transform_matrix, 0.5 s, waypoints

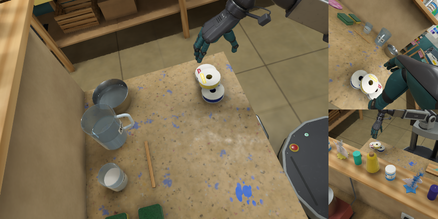R 592 -301 158, 0 0 -100, 100 0 0, 93, tips 15 -10 122, 21 104 119, 4 105 123, -13 105 120, -28 102 98. Camera 764 204 712, 5 -54 -84, -96 20 -18
matrix: -0.001 1.000 0.005 0.592 1.000 0.001 -0.004 -0.301 -0.004 0.005 -1.000 0.158; gripper: 0.093; thumb: 0.015 -0.010 0.122; index: 0.021 0.104 0.119; middle: 0.004 0.105 0.123; ring: -0.013 0.105 0.120; little: -0.028 0.102 0.098

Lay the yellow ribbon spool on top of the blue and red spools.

matrix: -0.001 1.000 0.001 0.585 1.000 0.001 -0.002 -0.301 -0.002 0.001 -1.000 0.169; middle: 0.004 0.106 0.123
